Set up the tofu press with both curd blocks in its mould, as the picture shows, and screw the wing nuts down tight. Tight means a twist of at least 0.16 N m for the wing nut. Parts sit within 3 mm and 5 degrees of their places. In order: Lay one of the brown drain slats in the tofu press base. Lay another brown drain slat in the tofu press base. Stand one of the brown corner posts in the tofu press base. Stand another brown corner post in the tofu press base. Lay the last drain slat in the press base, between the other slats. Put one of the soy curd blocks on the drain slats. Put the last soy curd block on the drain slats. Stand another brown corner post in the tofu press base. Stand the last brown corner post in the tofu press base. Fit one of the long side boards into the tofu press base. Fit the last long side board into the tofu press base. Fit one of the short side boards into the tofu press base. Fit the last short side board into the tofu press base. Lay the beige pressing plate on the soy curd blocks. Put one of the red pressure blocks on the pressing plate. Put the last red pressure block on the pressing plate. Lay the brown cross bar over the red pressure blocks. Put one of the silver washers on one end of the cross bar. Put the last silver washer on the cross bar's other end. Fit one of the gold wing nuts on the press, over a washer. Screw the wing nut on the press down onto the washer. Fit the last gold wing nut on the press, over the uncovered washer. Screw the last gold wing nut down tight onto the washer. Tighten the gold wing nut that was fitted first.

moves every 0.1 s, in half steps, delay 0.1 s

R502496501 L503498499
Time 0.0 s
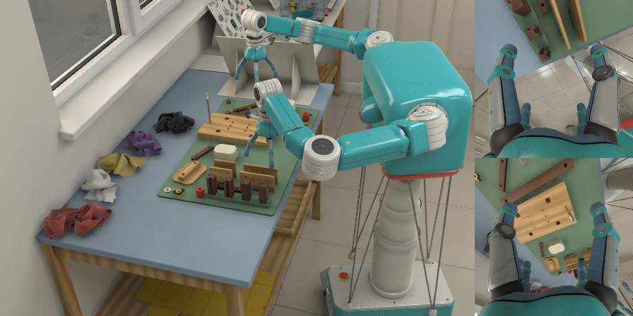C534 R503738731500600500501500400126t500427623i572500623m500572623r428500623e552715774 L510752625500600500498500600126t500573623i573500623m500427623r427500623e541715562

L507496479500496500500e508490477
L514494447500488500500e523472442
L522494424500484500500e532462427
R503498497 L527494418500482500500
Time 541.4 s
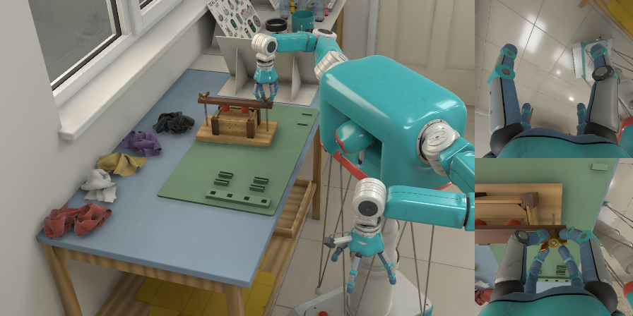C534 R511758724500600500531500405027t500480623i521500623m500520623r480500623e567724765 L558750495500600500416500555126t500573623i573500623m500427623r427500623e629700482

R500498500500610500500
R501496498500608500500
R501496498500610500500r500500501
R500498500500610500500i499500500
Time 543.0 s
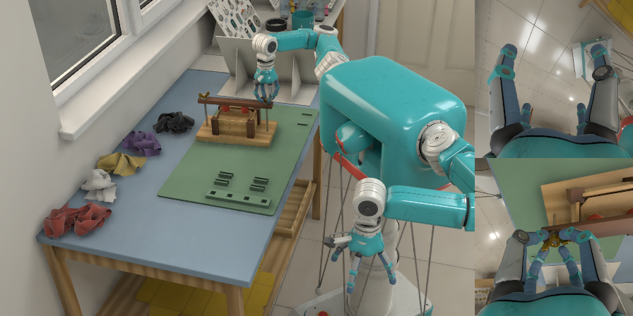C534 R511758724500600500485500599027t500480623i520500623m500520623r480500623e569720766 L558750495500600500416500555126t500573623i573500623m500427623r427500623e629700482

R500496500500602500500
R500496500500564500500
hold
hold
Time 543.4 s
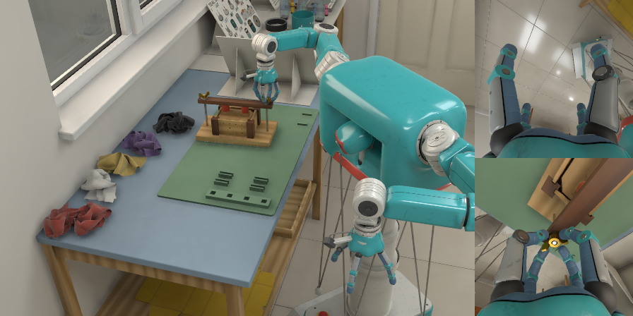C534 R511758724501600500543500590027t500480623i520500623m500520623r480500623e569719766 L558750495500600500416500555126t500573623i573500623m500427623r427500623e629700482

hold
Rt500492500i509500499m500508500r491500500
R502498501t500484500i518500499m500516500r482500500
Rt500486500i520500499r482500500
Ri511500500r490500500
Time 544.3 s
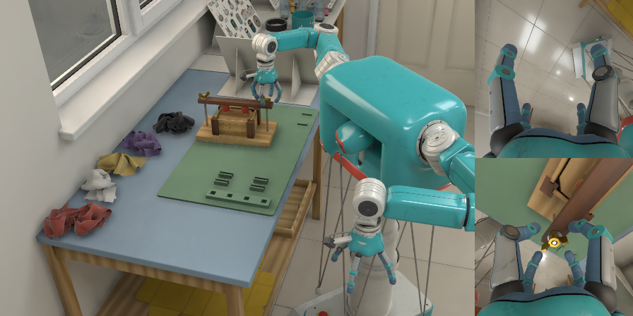C534 R511758724501600500543500590058t500464623i537500623m500536624r464500623e569719766 L558750495500600500416500555126t500573623i573500623m500427623r427500623e629700482

R499498502500478500500
R501498503500436500500
R502496501500408500500
R501496498500398500500
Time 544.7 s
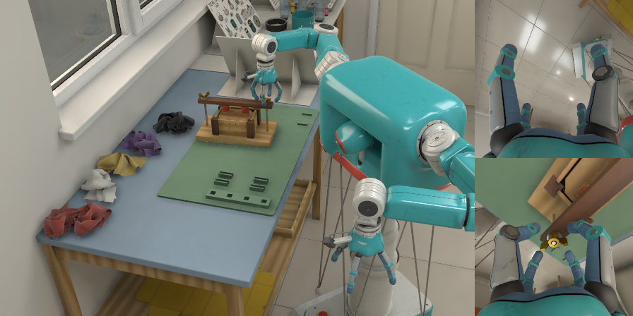C534 R511758725501600500513500599058t500464623i536500623m500536624r464500623e569720766 L558750495500600500416500555126t500573623i573500623m500427623r427500623e629700482

R501496498500396500500
R500496500499398502500
R500496500500398500500e500502500
R500496500500396500500
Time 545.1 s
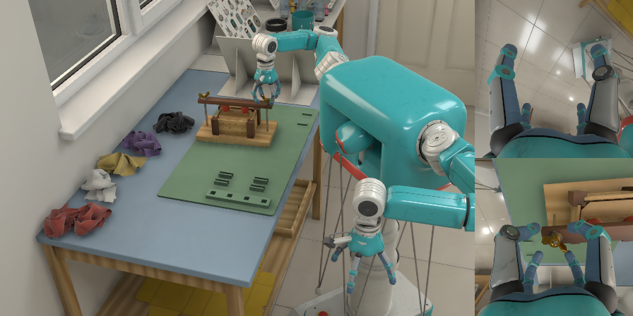C534 R511758724500600500440500580058t500464623i536500623m500536624r464500623e568722766 L558750495500600500416500555126t500573623i573500623m500427623r427500623e629699482

R497498501500396500500
R499500502500396500500
R500498500500396500500
R501496498500398500500
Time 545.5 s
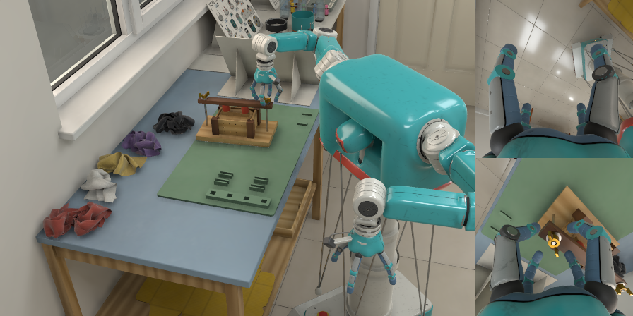C534 R511758724500600500401500514058t500464623i536500623m500536624r464500623e568724765 L558750495500600500416500555126t500573623i573500623m500427623r427500623e629699482

R500496500500398500500
R502498501500396500500
R502498501500396500500
R500496500500396500500
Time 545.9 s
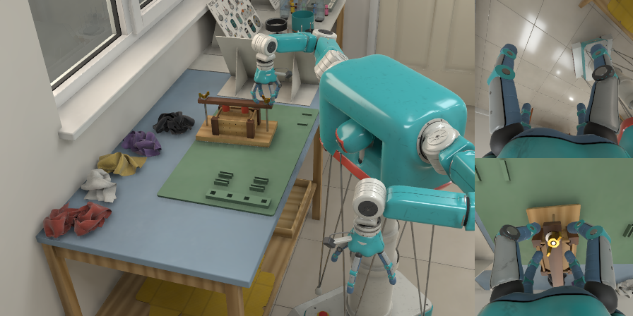C534 R511758724500600500419500441058t500464623i536500623m500536624r464500623e567725765 L558750495500600500416500555126t500573623i573500623m500427623r427500623e629699482

R499496502500396500500
R502498501500398500500
R502498501500398500500
R500496500500396500500
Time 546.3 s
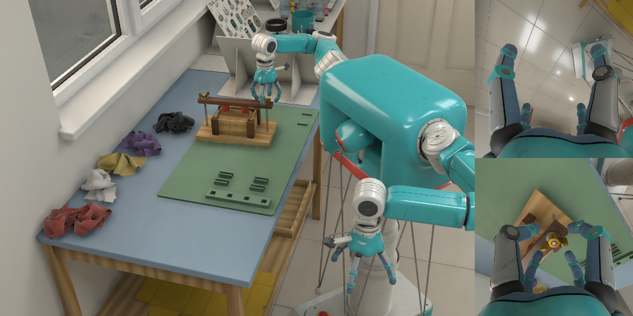C534 R511759724500600500484500401058t500464623i536500623m500536624r464500623e567727765 L558750495500600500416500555126t500573623i573500623m500427623r427500623e629699482

R500496500500396500500
R501498498500396500500
R503498499500396500500e507480505
R502498501500398500500e508470506
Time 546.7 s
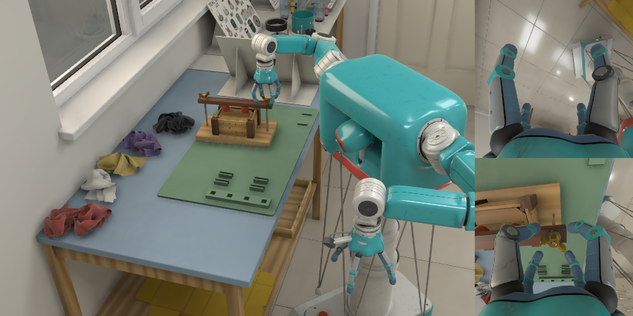C534 R511759724500600500558500419058t500464623i536500623m500536624r464500623e567726765 L558750495500600500416500555126t500573623i573500623m500427623r427500623e629700482

R500496500500398500500
R499496502499396502500
R499498502499420502500
R502498501500462500500
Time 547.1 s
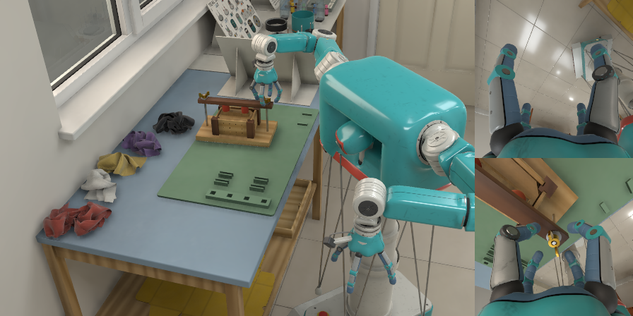C534 R511759725500600500598500481058t500464623i536500623m500536624r464500623e567726765 L558750495500600500416500555126t500573623i573500623m500427623r427500623e629700482

R500498500500490500500
hold
R500496500
R502496501t500509500i491500500m500491500r509500500
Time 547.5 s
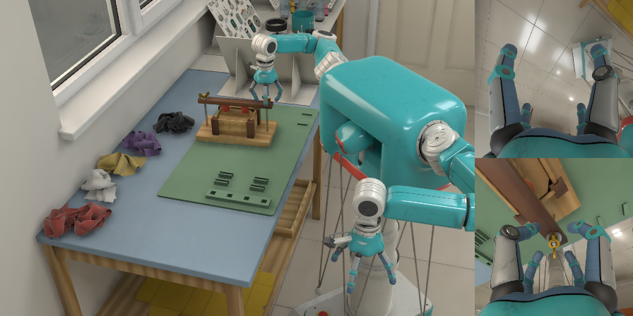C534 R511759725500600500600500490058t500464623i536500623m500536624r464500623e567726765 L558750495500600500416500555126t500573623i573500623m500427623r427500623e629700482

R502496501t500512500i487500500m500487500r512500500
Rt500512500i487500500m500487500r512500500
Rt500502499i496500499m500496499r504500499
Rt500506498i491500497m500491497r509500497
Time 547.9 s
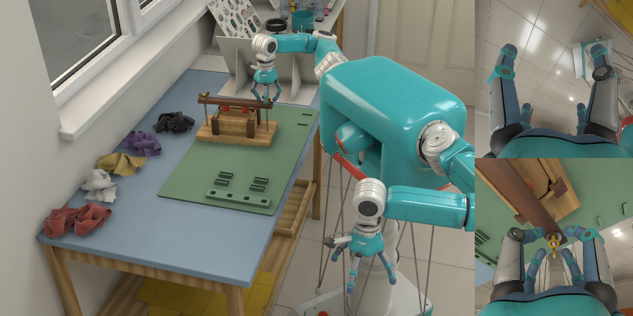C534 R511759725500600500600500490035t500476623i524500624m500524624r475500623e567726765 L558750495500600500416500555126t500573623i573500623m500427623r427500623e629700482

Rt500501499i498500499m500498499r501500499
Rt500505499i494500498m500494498r506500498
Rt500505498i492500497m500492497r508500497
hold
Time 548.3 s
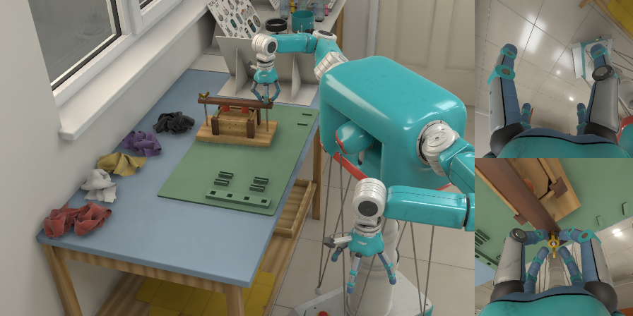C534 R511759725500600500600500490027t500479622i519500622m500520622r480500621e567726765 L558750495500600500416500555126t500573623i573500623m500427623r427500623e629700482

Rt500499502i502500502m500502502r498500502
Rt500498502i503500502m500503502r497500502
Rt500502500i497500500m500497500r502500500
Rt500506498i493500497m500493497r507500498
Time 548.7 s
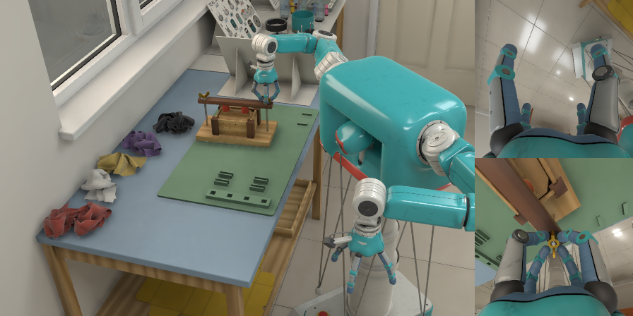C534 R511759725500600500600500490024t500480622i517500622m500518622r482500622e567726765 L558750495500600500416500555126t500573623i573500623m500427623r427500623e629700482

Rt500499501i503500502m500503502r498500502
R503496499500524500500
R503496499500570500500i507500503m500507503r494500503
R500496500500600500500i503500501m500503501r497500501e504486502
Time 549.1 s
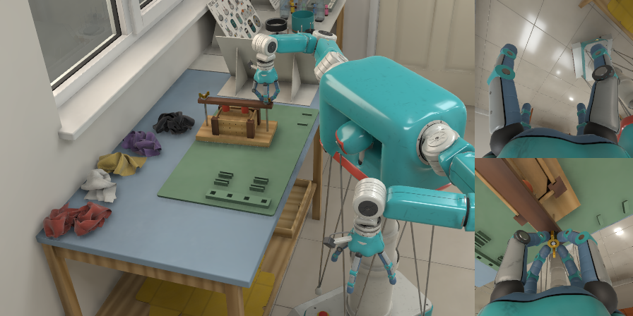C534 R512758724500600500597500476024t500481623i518500623m500518623r482500623e568726765 L558750495500600500416500555126t500573623i573500623m500427623r427500623e629700482

R501496503500608500500
R501496503500612500500
R502498501500612500500
R502498501500612500500
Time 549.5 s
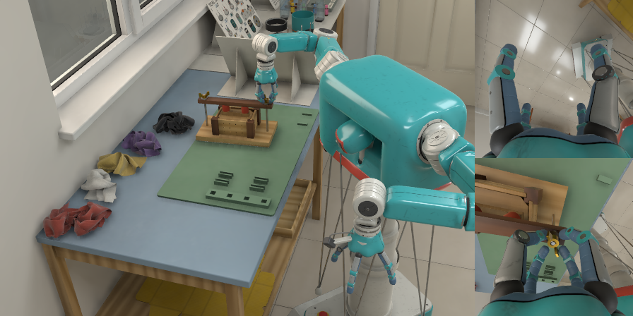C534 R511758724500600500548500412027t500480623i520500624m500520624r480500623e568723765 L558750495500600500416500555126t500573623i573500623m500427623r427500623e629699482

R501498503500612500500
R501498503500612500500
R502498501500610500500t500499500e504486502
R502496501500610500500
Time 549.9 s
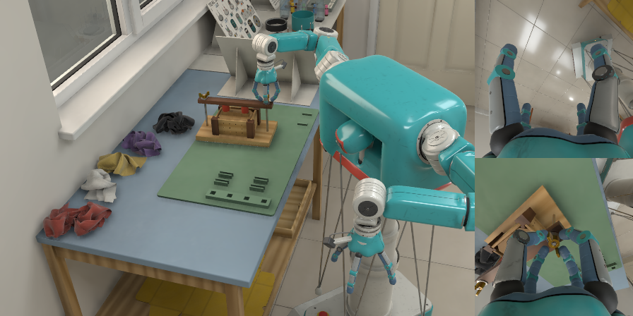C534 R511759725499600500467500406027t500480623i520500624m500521624r480500623e569722766 L558750495500600500416500555126t500573623i573500623m500427623r427500623e629700482

R500496500498612499500m500499499
R500496500498612499500
R500496500500612500500
R500496500500612500500
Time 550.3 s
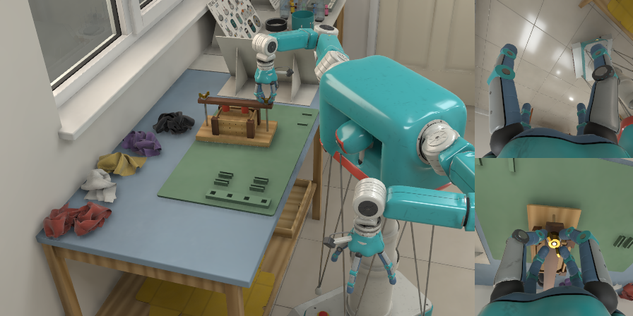C534 R511758724500600500408500461028t500479623i520500624m500521623r480500623e569720766 L558750495500600500416500555126t500573623i573500623m500427623r427500623e629700482

R499496502500610500500m500498499
R499496502500610500500t500501500
R502496501500612500500e498516499
R502496501500612500500
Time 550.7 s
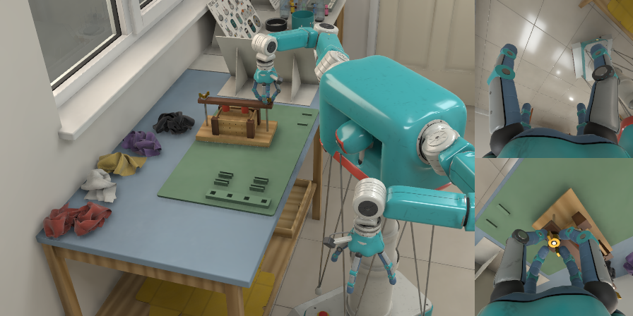C534 R511758724500600500409500542028t500479623i520500624m500520623r480500623e569720766 L558750495500600500416500555126t500573623i573500623m500427623r427500623e629700482

R502498501500612500500
R502498501500612500500
R503498499500612500500
R503496499500610500500m500499500
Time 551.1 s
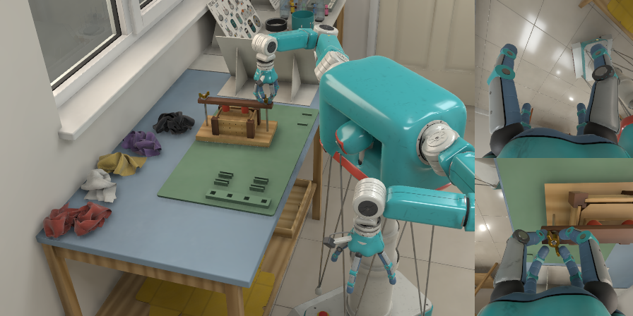C534 R511759724500600500471500596027t500479623i520500624m500520623r480500623e569720766 L558750495500600500416500555126t500573623i573500623m500427623r427500623e629700482

R502496501500610500500
R502496501500588500500
R500496500500544500500
hold
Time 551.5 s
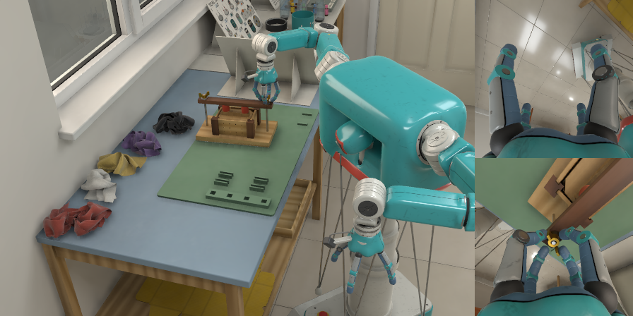C534 R511758725500600500539500592027t500479623i520500624m500520623r480500623e569719766 L558750495500600500416500555126t500573623i573500623m500427623r427500623e629700482

hold
Rt500496500i504500500m500503500r496500500
Rt500487500i512500500m500513500r488500500
Rt500481499i515500500m500519500r485500500
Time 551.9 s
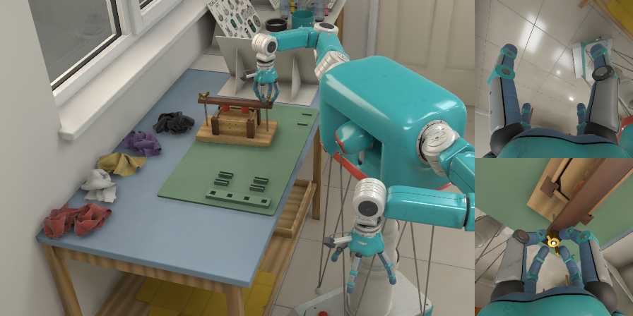C534 R511758725500600500540500592030t500478623i522500624m500521623r478500623e569719766 L558750495500600500416500555126t500573623i573500623m500427623r427500623e629700482

R503498499t500487500m500515500
Rt500496500m500507500
Rm500501500
hold
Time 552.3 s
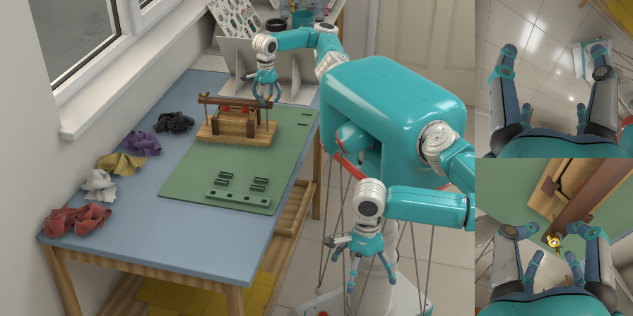C534 R511759724500600500540500592060t500463623i535500624m500537623r465500624e569719766 L558750495500600500416500555126t500573623i573500623m500427623r427500623e629700482

hold
R500496500500492500500
R500496500500456500500
R500496500500418500500
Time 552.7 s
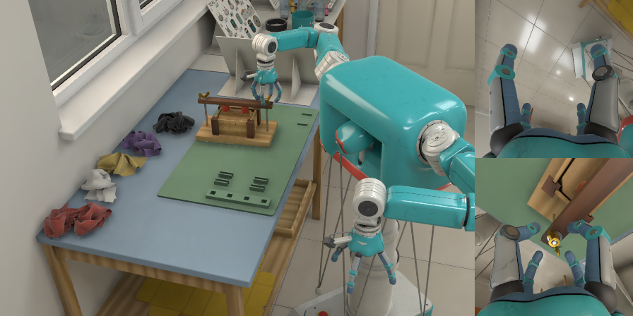C534 R511758724500600500527500596058t500464623i536500624m500536623r464500624e569719766 L558750495500600500416500555126t500573623i573500623m500427623r427500623e629700482

R500498500500402500500
R502498501500398500500
R501496503500396500500
R499496502500396500500e500502500
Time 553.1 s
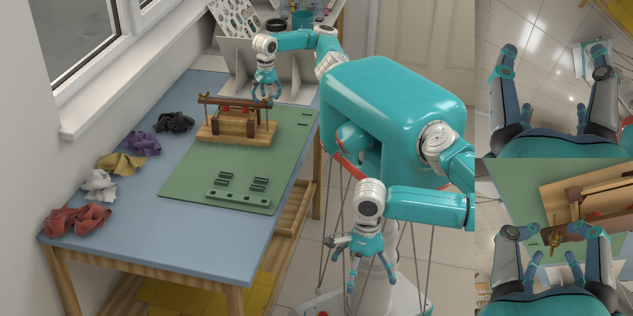C534 R511758724500600500453500588058t500464623i536500624m500536623r464500624e569722766 L558750495500600500416500555126t500573623i573500623m500427623r427500623e629700482

R500498500500396500500
R500498500500396500500
R502498501500398500500
R502496501500398500500
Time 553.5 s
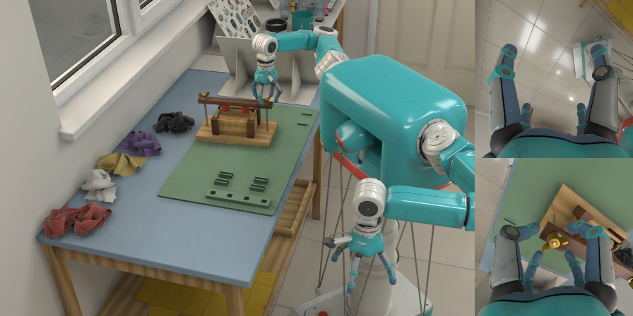C534 R511759724500600500405500530058t500464623i536500624m500536623r464500624e568723766 L558750495500600500416500555126t500573623i573500623m500427623r427500623e629699482

R502496501500396500500
R500496500500396500500
R500498500500398500500
R500498500500398500500
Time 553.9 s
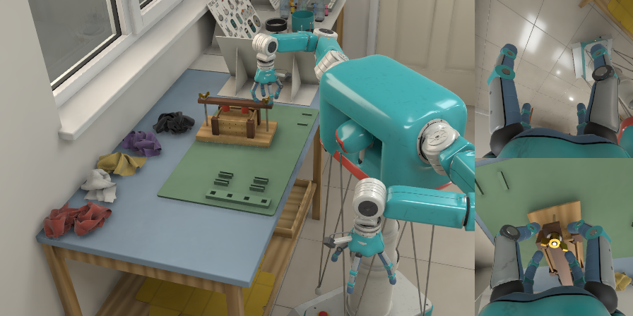C534 R511758724500600500411500454058t500464623i536500624m500536623r464500624e568725765 L558750495500600500416500555126t500573623i573500623m500427623r427500623e629699482

R502496501500396500500
R502496501500396500500
R500496500500398500500
R500496500500398500500
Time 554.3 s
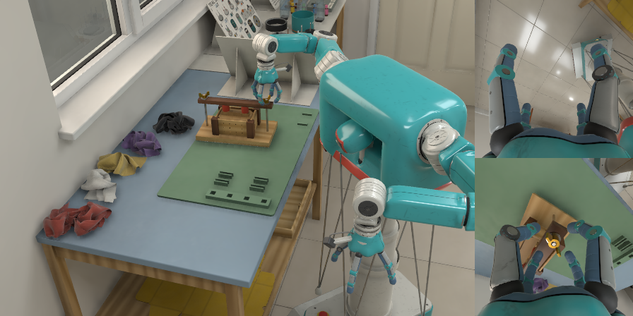C534 R512758724500600500469500405058t500464623i536500624m500536623r464500624e568726765 L558750495500600500416500555126t500573623i573500623m500427623r427500623e629699482

R500496500500396500500
R500496500500396500500
R500496500500396500500e497498501
R500496500500396500500
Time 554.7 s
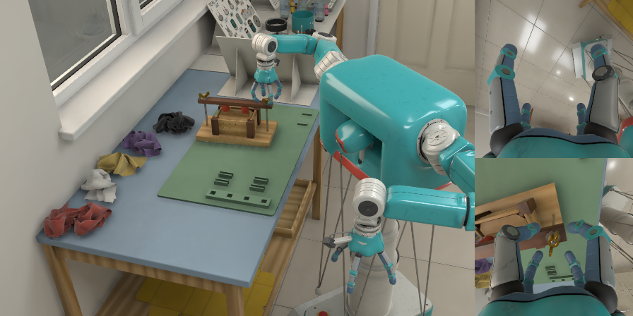C534 R512758724500600499545499411058t500464623i536500624m500536623r464500624e567727765 L558750495500600500416500555126t500573623i573500623m500427623r427500623e629700482

R502496501500398500500e504486502
R502496501500398500500e507476503
R502498501500398500500
R501498498499404502500
